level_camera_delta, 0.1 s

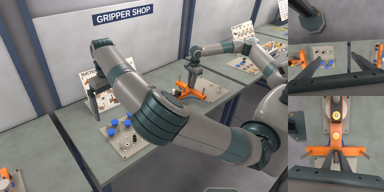R 328 773 1169, 0 100 0, -51 0 86, 25. L -140 511 604, 0 100 0, -73 0 -69, 128. Base. Camera 887, -1 59 81, 100 2 0

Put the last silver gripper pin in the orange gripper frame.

R500503500500567500475 L500500500500500500500 B500500500
